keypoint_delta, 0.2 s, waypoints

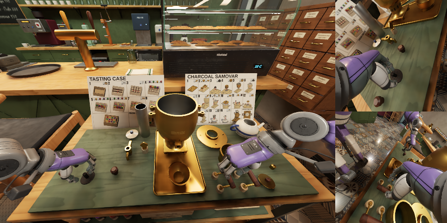R 218 386 173, 0 100 0, -100 0 -5, 28, tips 15 25 124, 24 68 125, 6 68 125, -10 40 66. L -312 433 189, -12 99 -9, -57 -14 -81, 28, tips 15 -25 124, 23 -68 125, 6 -68 125, -10 -40 66. Base. Head -8 37. Camera 479, 0 60 80, 100 0 0

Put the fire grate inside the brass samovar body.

R500500500495499500504499500i500500500m500500500r500500500 L500500500503500505497499496t500496500i500505500m500505500r500500500
